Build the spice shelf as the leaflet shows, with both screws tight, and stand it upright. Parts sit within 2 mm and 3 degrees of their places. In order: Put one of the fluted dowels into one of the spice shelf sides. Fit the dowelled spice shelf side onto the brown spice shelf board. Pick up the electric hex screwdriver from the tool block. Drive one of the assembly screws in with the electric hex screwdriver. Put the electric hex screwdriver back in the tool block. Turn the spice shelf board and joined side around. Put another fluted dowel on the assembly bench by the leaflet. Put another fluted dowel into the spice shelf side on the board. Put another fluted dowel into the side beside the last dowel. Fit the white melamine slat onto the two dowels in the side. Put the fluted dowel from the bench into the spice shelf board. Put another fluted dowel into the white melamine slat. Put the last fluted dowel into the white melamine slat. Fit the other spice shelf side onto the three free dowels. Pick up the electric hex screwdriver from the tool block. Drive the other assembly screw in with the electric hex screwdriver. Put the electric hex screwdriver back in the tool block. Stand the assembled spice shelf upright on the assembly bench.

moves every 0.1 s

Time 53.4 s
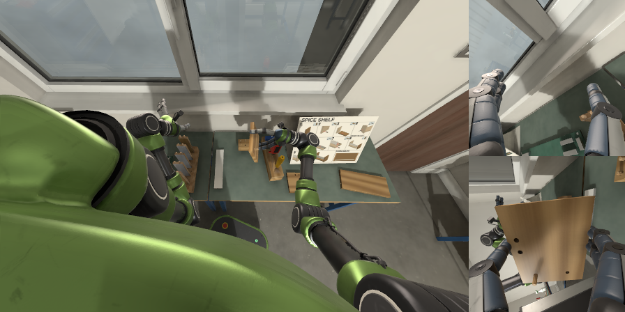C562 R528654355404526511527596500113t500436646i512566647m488566647e566649264 L437641379492543590568568473126t500575645i512426647m488426647e454660271

R525433507503503546500 L588501502485494444500
R521444506502503538500 L589505502480497445500
R516458505502502529500 L590506501477500446500
R510474503501501518500 L589505498473503448500
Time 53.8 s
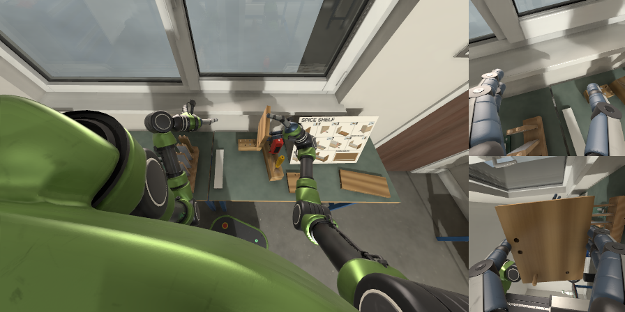C562 R535635357403483514483598503113t500436646i512566647m488566647e567648266 L465643380517557580595513471126t500575645i512426647m488426647e454660272

L586502494470506449500
L581496487467510452500
R500497499500500502500 L575491480466513454500
L566484473465517457500
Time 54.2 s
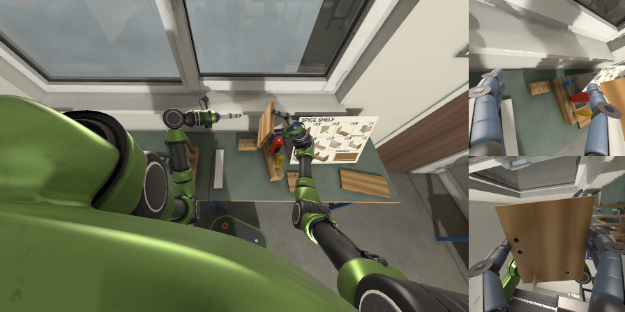C562 R537631358404475515475597504113t500436646i512566647m488566647e566648267 L493643376555562556583454470126t500575645i512426647m488426647e454660275

L557479466464520460500
R500499498 L545472460464524464500
L535468455466526467500
L523469454470526473500
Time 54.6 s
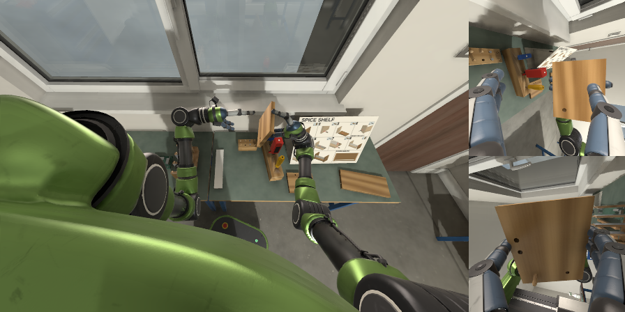C562 R537631358404474515474597504113t500436646i512566647m488566647e566648267 L510635363587547517550415481126t500575645i512426647m488426647e455659278

L514472456475524478500
L512481464482518485500
L514490473489512490500
L520498482494507494500
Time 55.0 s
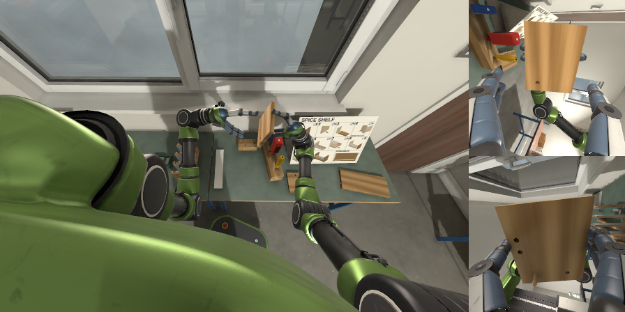C562 R537631358404474514474597504113t500436646i512566647m488566647e566648267 L515628350595530488529405494126t500575645i512426647m488426647e455659278

L524503488
L519504493
hold
L504501498
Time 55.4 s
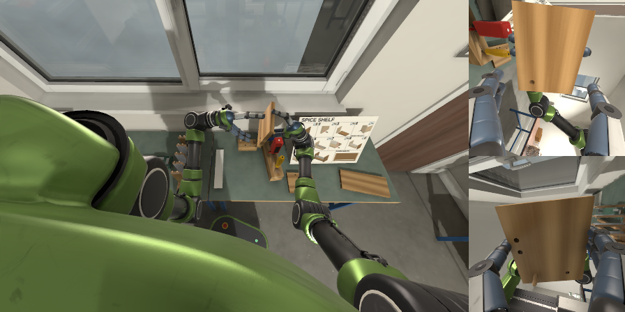C562 R537631358404474514474597504113t500436646i512566647m488566647e566648267 L521629348595527484526404495126t500575645i512426647m488426647e456659276

hold
hold
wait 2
L507500497501500501500
L514501495501499501500
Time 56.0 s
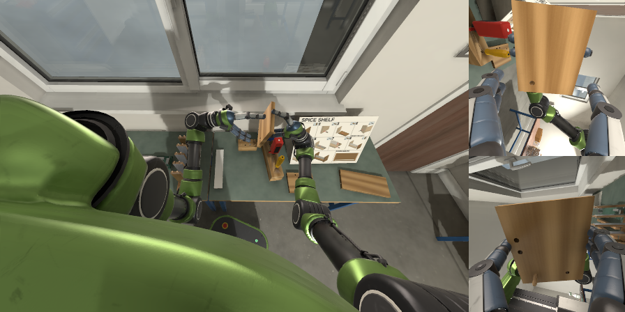C562 R537631358404474514474597504113t500436646i512566647m488566647e566648267 L522629348595527484526404495126t500575645i512426647m488426647e456659276

L521502494
L523503494
L522504495
L519505496
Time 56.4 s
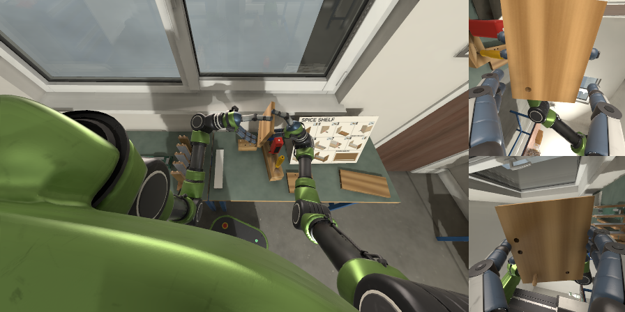C562 R537631358404474514474597504113t500436646i512566647m488566647e566648267 L528630346595528485527404495126t500575645i512426647m488426647e456660275

L513503497
L507502497
hold
L501500498
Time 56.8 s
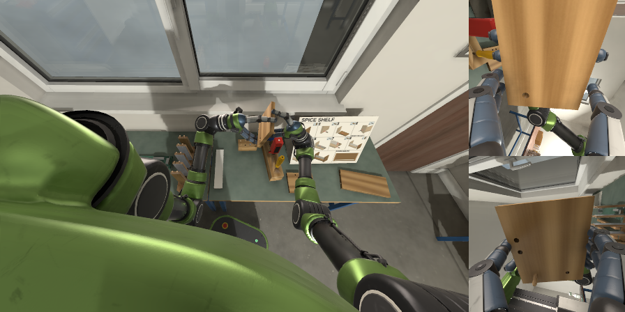C562 R537631358404474514474597504113t500436646i512566647m488566647e566648267 L532631346595528485527404495126t500575645i512426647m488426647e457660274

hold
hold
Lt500495500i500505500m500505500
hold
Lt500495500i500505500m500505500
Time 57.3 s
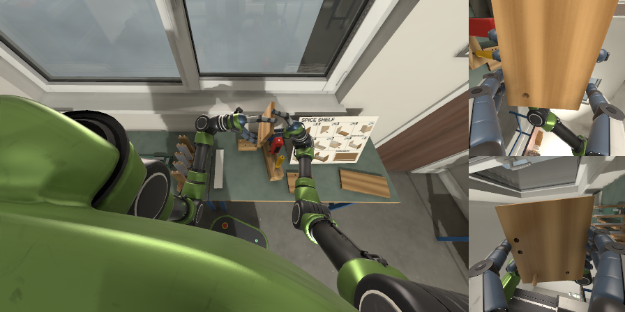C562 R537631358404474514474597504113t500436646i512566647m488566647e566648267 L532631345595528485527404495123t500571646i512431647m488431647e457660274

Lt500496500i500504500m500504500
Lt500495500i500505500m500505500
Li500499500m500500499
Lt500493502i500506502m500506502
Lt500475504i500521504m500520504
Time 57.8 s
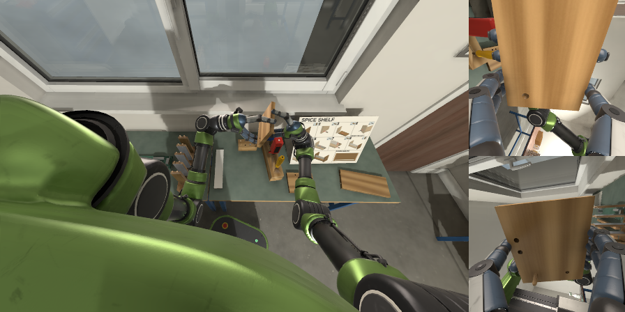C562 R537631358404474515474597504113t500436646i512566647m488566647e566648267 L532631345595528485527404495117t500566646i512432647m488432646e457660274

Lt500457502i500536504m500536504
Lt500453499i500539502m500539502
Lt500452498i500540502m500540502
Lt500453498i500540501
Li500541501
Lt500454498m500541501
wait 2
Rt500523502i500480503m500480503
Rt500501500i500500501m500500501
Rt500498500i500501500m500501500
Rt500497500i500502500m500502500
Rt500496501i500502501m500502501
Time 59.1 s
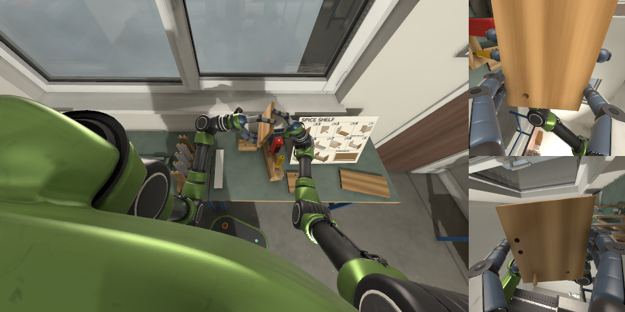C562 R537631358404474515475597504119t500434646i512570646m488570647e566648267 L532631346595528485527404495113t500564646i512434647m488434647e457660274

Rt500492500i500504500m500503500
Ri500504500m500503500
Ri500502500
Rt500498500
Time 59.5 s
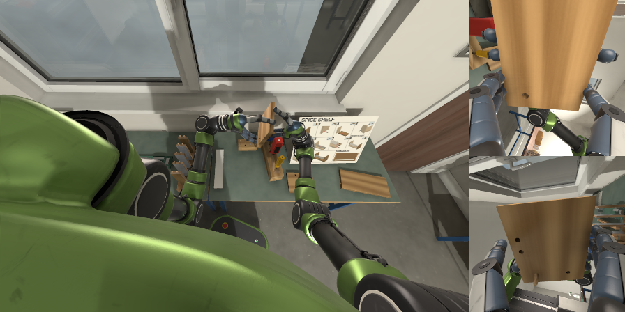C562 R537631358404474514474597504126t500426646i512574647m488574647e566648267 L532631346595528485527404495113t500564646i512433647m488434647e457660274

Rt500499500
R505501498 L497498499
R514504496 L493497500
R523506495 L490496501
R529507494 L488495501
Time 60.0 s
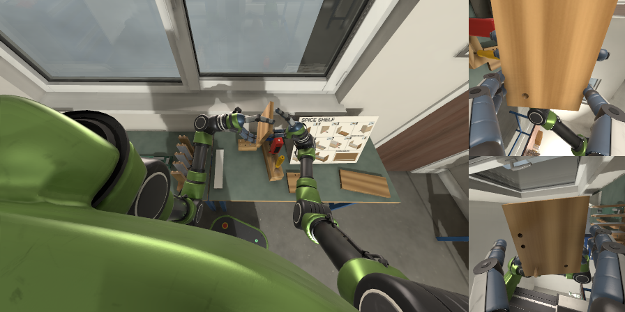C562 R540632357404474515474597503126t500425646i512574647m488574647e568648267 L530631346595528485527404495113t500564646i512433647m488434647e457660274

R526506495 L490495500
R517504496 L493496499
L496497499501500500500
hold
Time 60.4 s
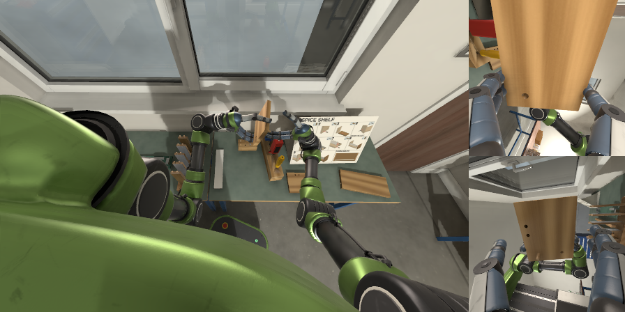C562 R546634356405474515474597503126t500425646i512574647m488574647e570647268 L527630346595528485527404495113t500564646i512433647m488434647e456660275

hold
hold
hold
R500497499 L500497499
R500490499e501490502 L500490499e500491501
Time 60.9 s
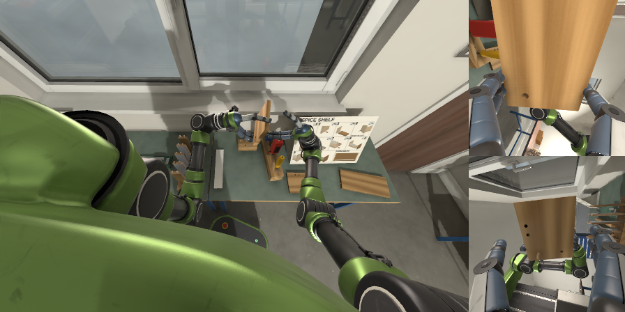C562 R547634356404474514474597504126t500425646i512574647m488574647e570647268 L527629346595528485527404494113t500564646i512433647m488434647e456660275

R499481499e500481501 L500481498e500482501
R499472498e500474501 L500472498e500474502
R499467498e500472500 L500467498e500472503
R500467498e500472500 L500466498e501472503
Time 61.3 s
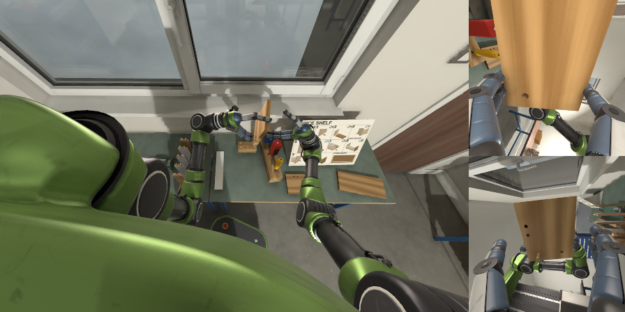C562 R546633356404474514474597504126t500425646i512574647m488574647e570648267 L527629346595528485527404494113t500564646i512433647m488434647e456661275

R500470499e501471501 L500469499e500472503
R500477499e501470503 L500477499e500472500
R500486499
hold
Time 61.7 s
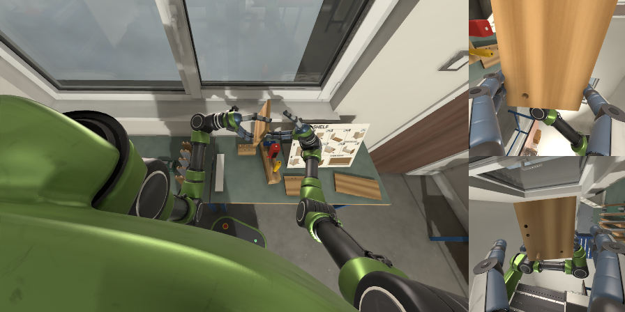C562 R547634356404474515474597504126t500425646i512574647m488574647e570648268 L527630346595528485527404494113t500564646i512433647m488434647e456660275

hold
hold
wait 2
B501499500
hold
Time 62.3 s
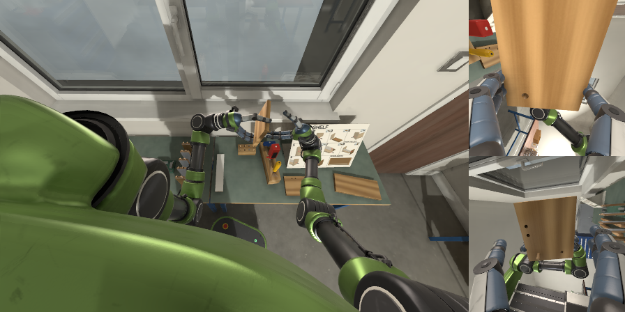C562 R547634356404474514474597504126t500425646i512574647m488574647e570647268 L527630346595528485527404494113t500564646i512433647m488434647e456660275

L500498499 B502496500
B505489500
B509478500
B514467500
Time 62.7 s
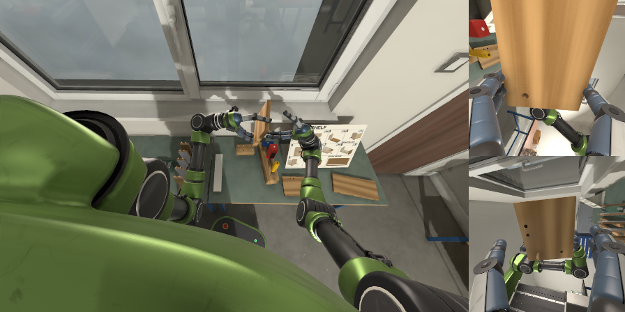C562 R547634356404475515475597503126t500425646i512574647m488574647e573647268 L528630346595527485527404494113t500563646i512433647m488434647e459660275

B518457500
B521449500
B523444500
B525440500
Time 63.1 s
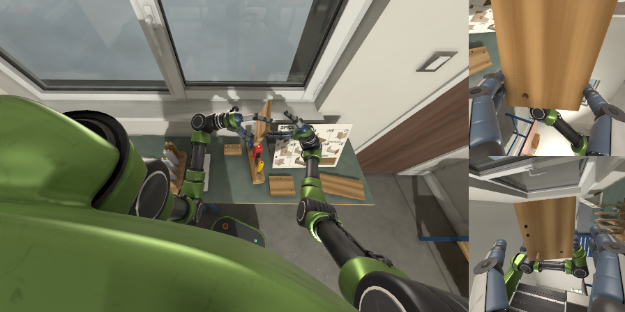C562 R547634356405474515474597503126t500425646i512574647m488574647e570647268 L528630346595528485527404494113t500563646i512433647m488434647e456660275

B525439500
B525439500
B524442500
B522447500
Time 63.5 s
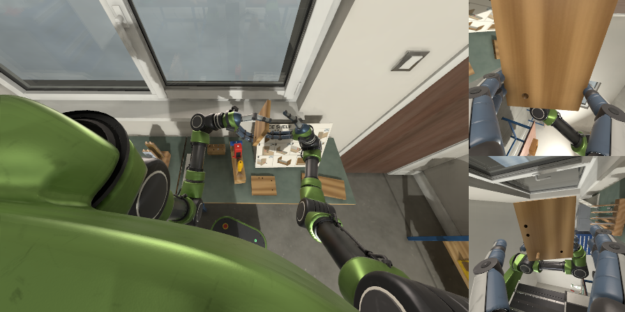C562 R546634356404474514474597504126t500425646i512574647m488574647e570647268 L527630346595528485527404494113t500563646i512433647m488434647e456660275

B519454500
B516462500
B512472500
B507484500
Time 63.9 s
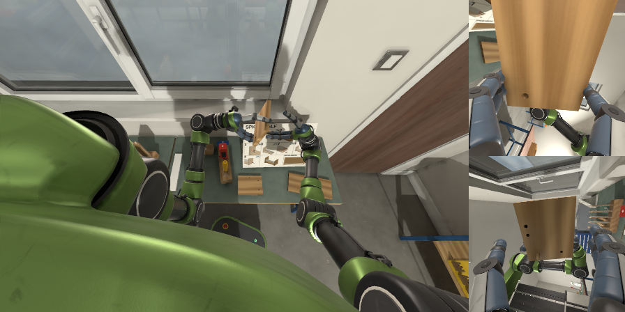C562 R546634356405474514474597504126t500425646i512574647m488574647e568647268 L527630346595528485528404494113t500563646i512433647m488434647e454660275

hold
hold
hold
hold
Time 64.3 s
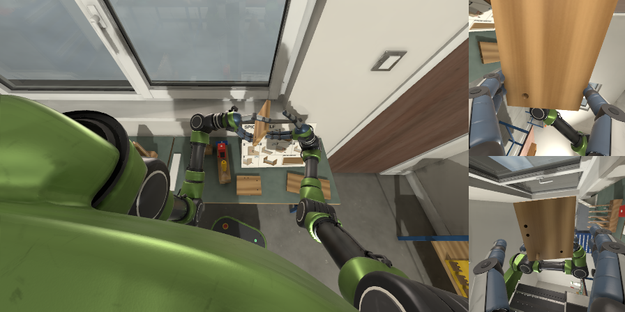C562 R546634356404474514475597504126t500425646i512574647m488574647e571647267 L527629346595528485527404494113t500563646i512433647m488434647e457660274

hold
hold
hold
hold
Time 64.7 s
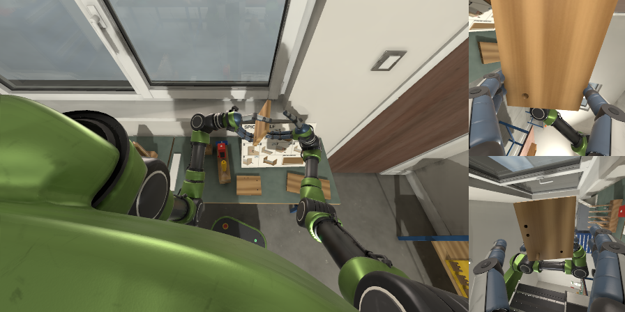C562 R546634356405474515474597503126t500425646i512574647m488574647e570647268 L527630346595528485527404494113t500563646i512433647m488434647e456660275

hold
hold
hold
hold
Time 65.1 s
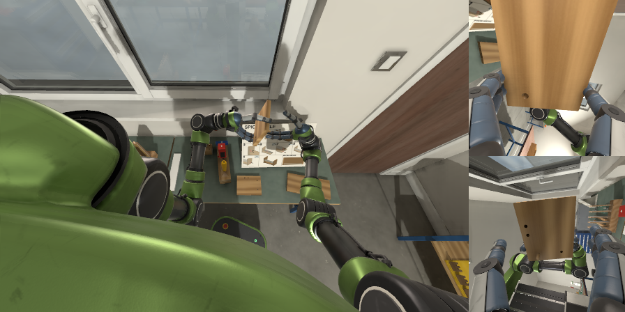C562 R547634356404474515474597503126t500425646i512574647m488574647e570647268 L527630346595528485527404494113t500563646i512433647m488434647e457660275

R500510500501503493500
R498522502503506484500
R496540506506509473500
R497554510509511464500
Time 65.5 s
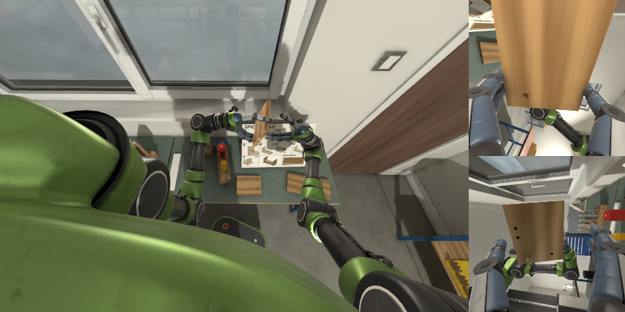C562 R546640357403487519488599507126t500425646i512574647m488574647e571647267 L527630346595528485527404494113t500563646i512433647m488434647e456660275

R503566510512510457500
R511573508514509454500
R521576503515506454500
R529577498514503455500
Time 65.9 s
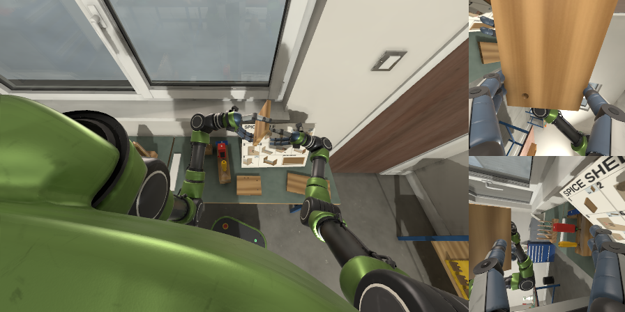C562 R548663361409528531535592519126t500425646i512574647m488574647e574646268 L527630346595528485527404494113t500563646i512433647m488434647e456660275

R536576493513501455500
R542574490512498456500
R547571487510495457500
R552568485509493458500
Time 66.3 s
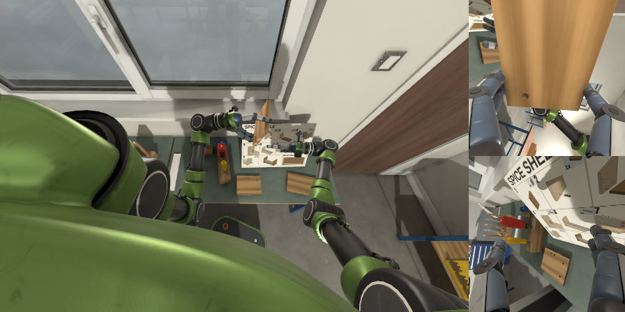C562 R560688359431562537572562530126t500425646i512574647m488574647e576647266 L527630346595528485527404494113t500563646i512433647m488434647e456660275

R556563483507489458500
R560560482505486459500
R564554479502481460500
R567549476500477461500
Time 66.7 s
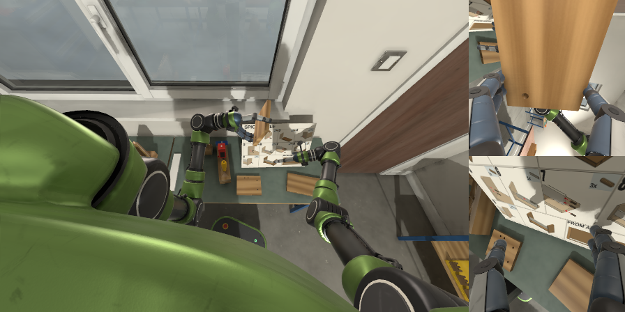C562 R579709353459584535586524545126t500425646i512574647m488574647e579646267 L527630346595528485527404494113t500563646i512433647m488434647e456660275

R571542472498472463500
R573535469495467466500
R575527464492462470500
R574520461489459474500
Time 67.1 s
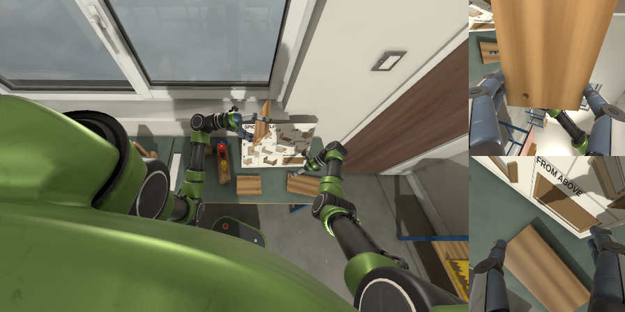C562 R603722344484596523570495571126t500425646i512574647m488574647e584641272 L527630346595528485527404494113t500563646i512433647m488434647e456660275

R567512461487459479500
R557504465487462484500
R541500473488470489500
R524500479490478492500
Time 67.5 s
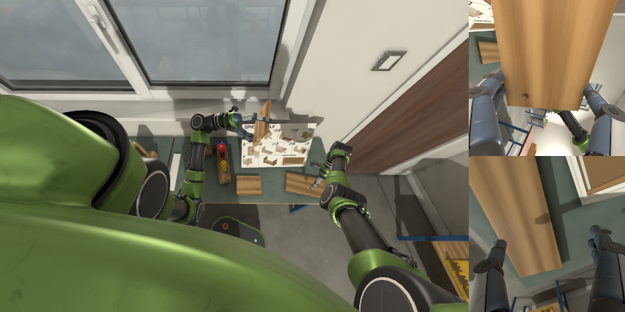C562 R622726332497600506534495594126t500425646i512574647m488574647e589635277 L527630346595528485527404494113t500563646i512433647m488434647e456660275

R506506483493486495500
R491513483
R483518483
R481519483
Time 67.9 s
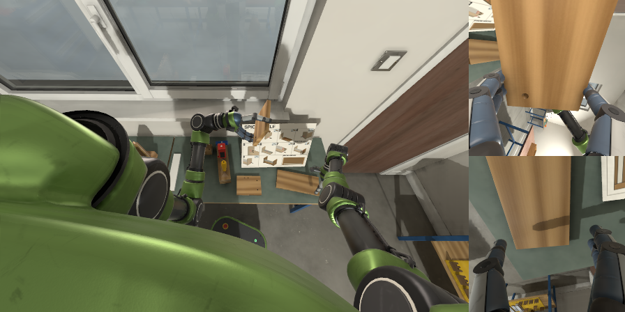C562 R623729327500600500522500598126t500425646i512574647m488574647e587637276 L527630346595528485527404494113t500563646i512433647m488434647e456660275

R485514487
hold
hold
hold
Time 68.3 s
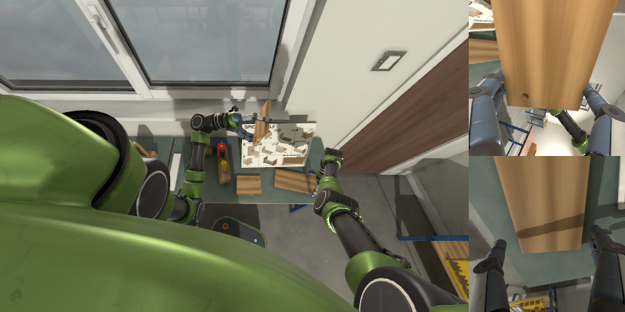C562 R619733324501600500522500598126t500425646i512574647m488574647e585640273 L527630346595528485527404494113t500563646i512433647m488434647e456660275

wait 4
R499499499
hold
hold
R491498501
R482498504
